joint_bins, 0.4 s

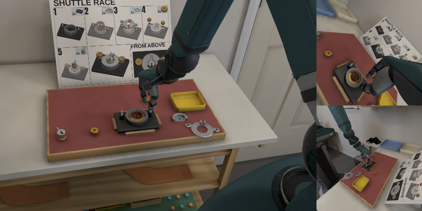R joints 4 39 120 -16 -2, 577 -22 110, 0 -2 -100, 100 -4 0, 9, tips 15 29 124, 16 64 125, 7 43 74. Torso joints 716. Base. Camera -46 398 689, 63 -47 -62, -53 -84 9

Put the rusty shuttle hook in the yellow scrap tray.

120 136 117 132 128 25 128 128 128 128 128 128 128 128 128 128 128 128 128
